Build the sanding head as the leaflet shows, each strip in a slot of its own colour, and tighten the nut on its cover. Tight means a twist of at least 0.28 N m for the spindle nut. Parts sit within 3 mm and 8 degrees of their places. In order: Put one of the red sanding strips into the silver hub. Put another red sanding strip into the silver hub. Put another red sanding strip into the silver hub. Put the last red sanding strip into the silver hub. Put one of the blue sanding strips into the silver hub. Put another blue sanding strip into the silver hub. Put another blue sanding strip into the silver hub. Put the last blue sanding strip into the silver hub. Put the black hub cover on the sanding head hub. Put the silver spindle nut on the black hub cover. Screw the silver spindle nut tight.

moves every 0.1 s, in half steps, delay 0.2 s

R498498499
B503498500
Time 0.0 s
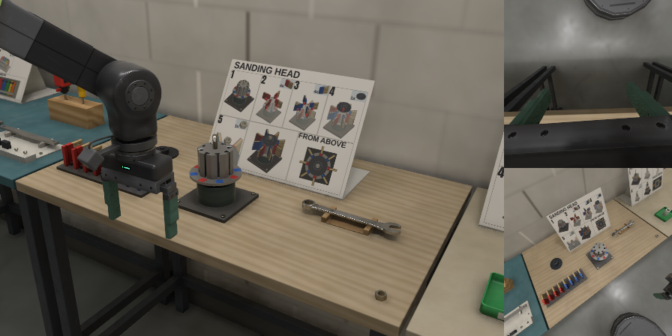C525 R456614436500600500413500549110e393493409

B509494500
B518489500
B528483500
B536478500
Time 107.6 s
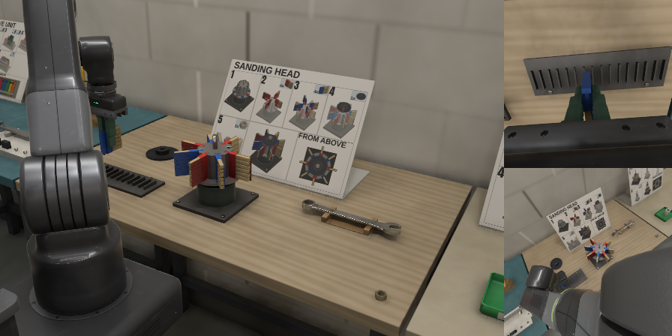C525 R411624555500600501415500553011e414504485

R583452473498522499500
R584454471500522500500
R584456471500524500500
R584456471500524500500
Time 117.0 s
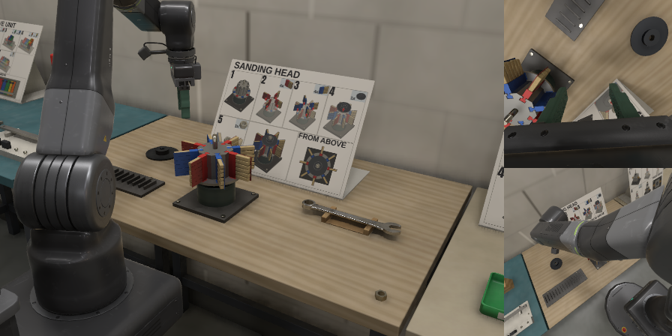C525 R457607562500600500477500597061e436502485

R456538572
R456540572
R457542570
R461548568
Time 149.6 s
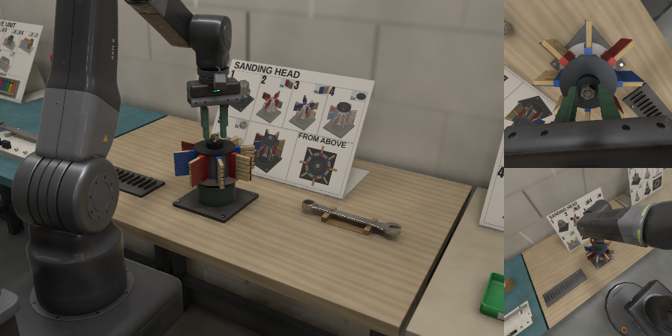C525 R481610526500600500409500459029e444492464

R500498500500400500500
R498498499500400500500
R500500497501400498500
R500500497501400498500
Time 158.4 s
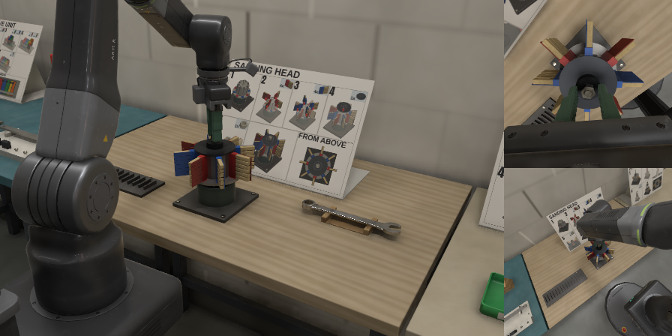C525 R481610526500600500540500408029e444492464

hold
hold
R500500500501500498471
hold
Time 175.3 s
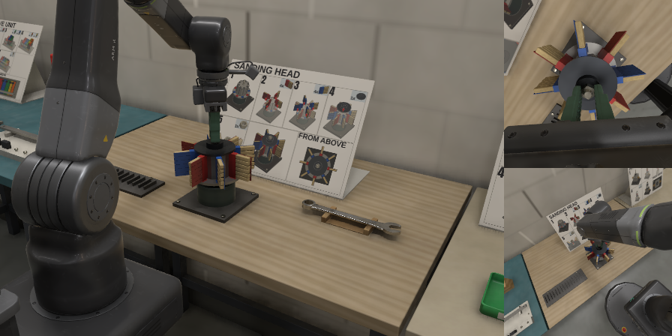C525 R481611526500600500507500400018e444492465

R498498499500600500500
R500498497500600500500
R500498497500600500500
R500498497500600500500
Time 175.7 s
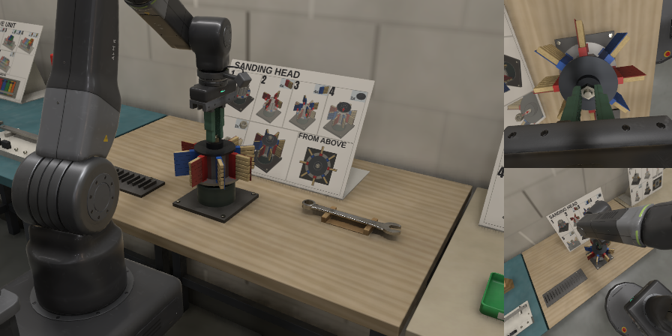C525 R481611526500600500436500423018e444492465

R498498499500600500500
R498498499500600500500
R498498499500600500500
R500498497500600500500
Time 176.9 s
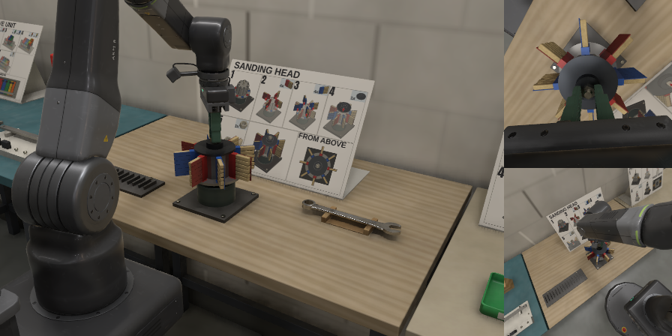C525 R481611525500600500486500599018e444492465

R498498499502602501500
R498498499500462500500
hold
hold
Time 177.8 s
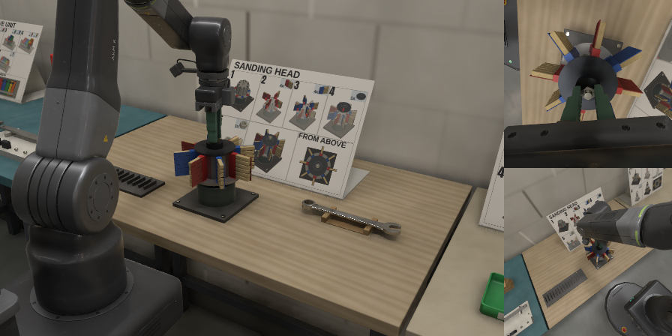C525 R481611525500600500525500597018e444492465

R501500498500506500500
R501500498500506500500
R501500498500506500500
R501500498500506500500
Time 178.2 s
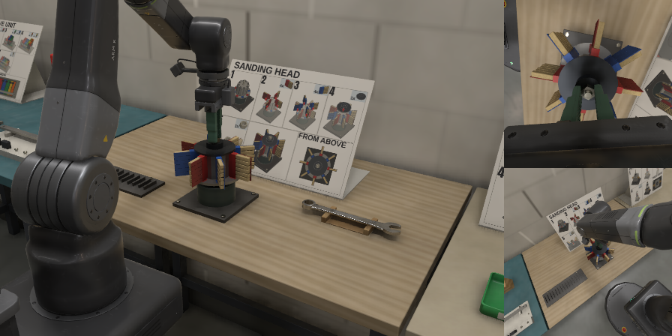C525 R481611525500600500528500596018e444492465

hold
hold
R501500498500504500500
R501500498500506500500
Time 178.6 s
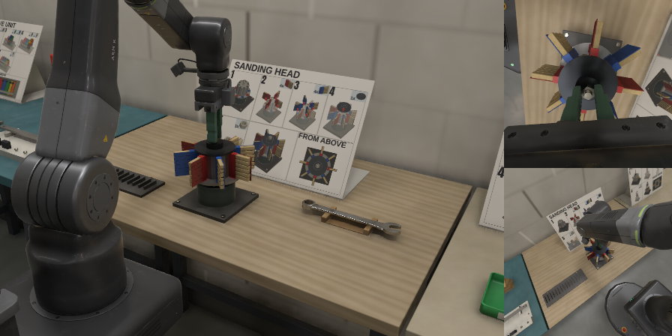C525 R481611525500600500530500596018e444492465

hold
hold
R501500498500504500500
hold
hold
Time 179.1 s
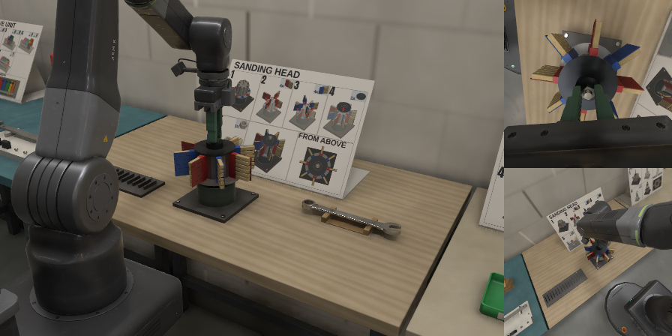C525 R481611525500600500531500595018e444492465

R501500498500506500500
hold
hold
R501500498500504500526
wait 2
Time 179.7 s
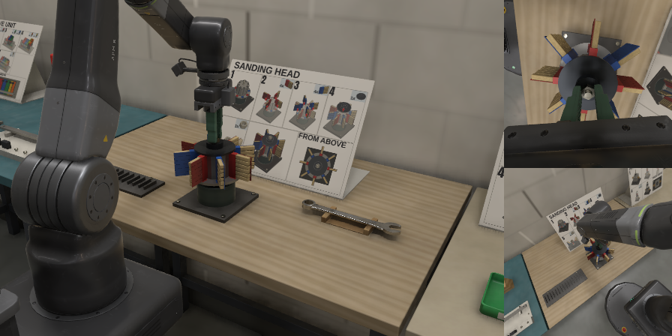C525 R481611525500600500533500594018e444492465

hold
hold
hold
R498494499501500498540
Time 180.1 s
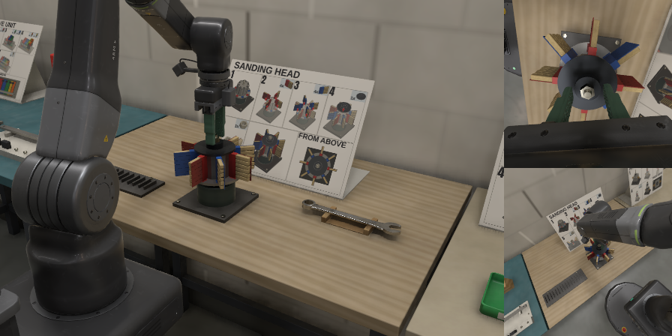C525 R481611525500600500534500594044e445492465

R498480499501500498540
R500462497500500500540
R500438497500500500526
R500422497
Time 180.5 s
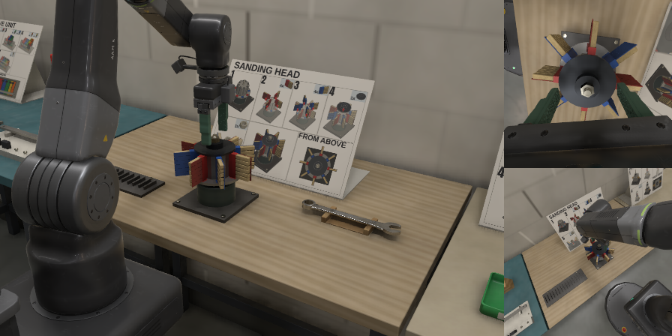C525 R481608526500600500534500594084e444492464

R500416497
R500416497
R498422499
R498432499
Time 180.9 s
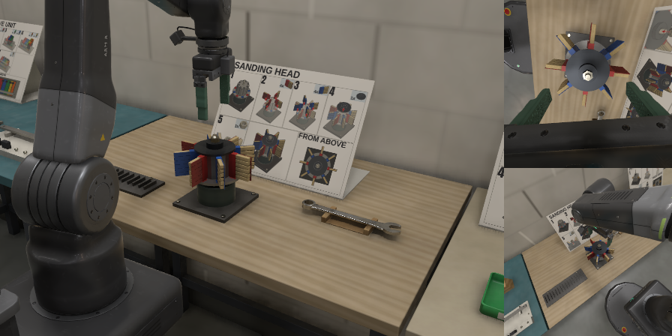C525 R481589525500600500534500594110e441488453

R500446500
R500462500
R498482499
R498494499
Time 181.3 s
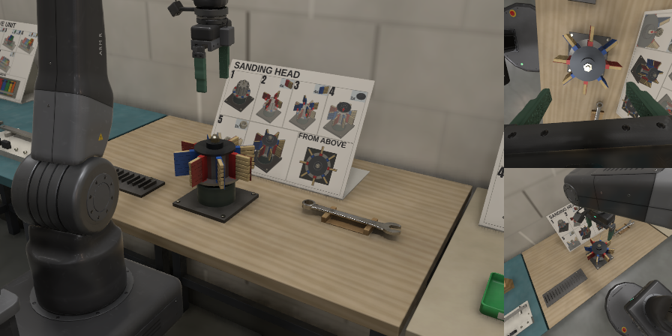C525 R481577526500600500534500594110e439487449

hold
hold
hold
hold
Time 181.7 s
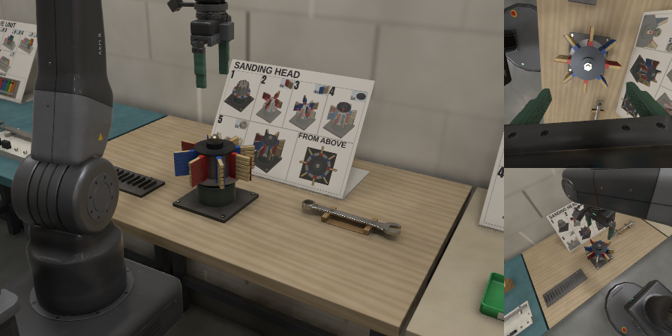C525 R480576526500600500534500594110e439487449

hold
hold
hold
hold
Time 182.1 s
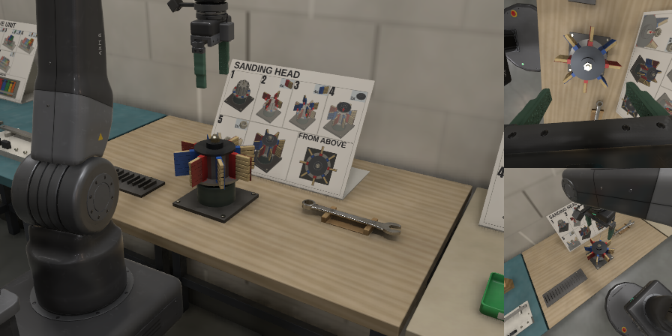C525 R480576526500600500534500594110e439487449

hold
hold
hold
hold
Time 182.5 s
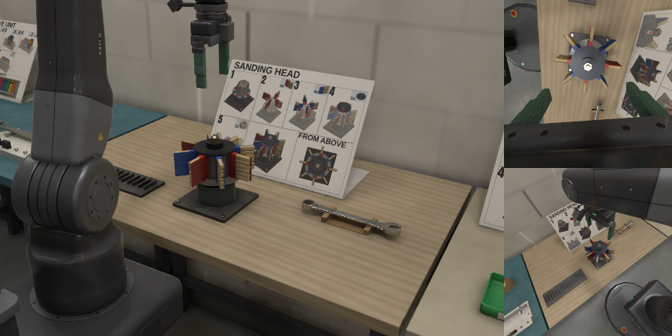C525 R480576526500600500534500594110e439487449

done
